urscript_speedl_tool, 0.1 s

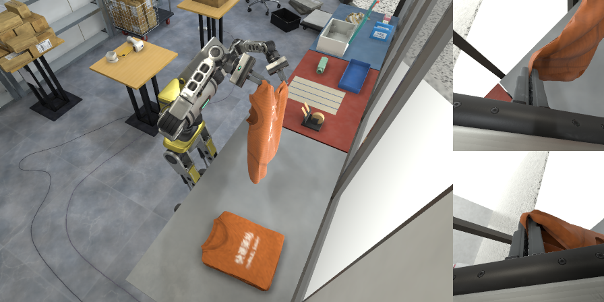R 147 644 793, 87 23 -44, -47 68 -56, 3. L 315 941 1169, 41 48 -77, -85 51 -13, 3. Base. Camera 1391, 1 80 60, 100 -1 0

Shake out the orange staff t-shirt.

speedl(in_tool([-0.003, -0.068, 0.008, 0.16, 0.05, -0.45]), a=5) # right
rq_move(244) # right
speedl(in_tool([-0.039, 0.100, 0.129, -0.12, 0.31, -0.37]), a=5) # left
rq_move(255) # left
set_base([0.000, 0.000, 0.00])
